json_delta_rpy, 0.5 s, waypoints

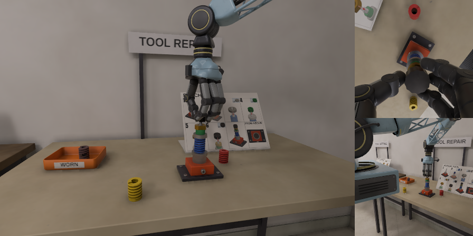R 697 361 1030, 0 0 -100, -73 -68 0, 38, tips 0 -26 175, 30 19 176, 0 35 179, -30 17 176. Camera 90 371 1124, 98 11 -18, 11 -99 1

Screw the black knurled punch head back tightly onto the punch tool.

{"arm": {"position": {"x": -0.9, "y": 6.0, "z": -1.1}, "rotation": {"roll": 0.0, "pitch": -0.1, "yaw": 0.0}, "grip": 0.15, "thumb": {"thumb_x": 0.0, "thumb_y": 10.4, "thumb_z": -3.4}, "index": {"index_x": 0.0, "index_y": 0.6, "index_z": 0.1}, "middle": {"middle_x": 0.0, "middle_y": -19.3, "middle_z": -4.8}, "ring": {"ring_x": 0.0, "ring_y": -0.2, "ring_z": 0.0}}}
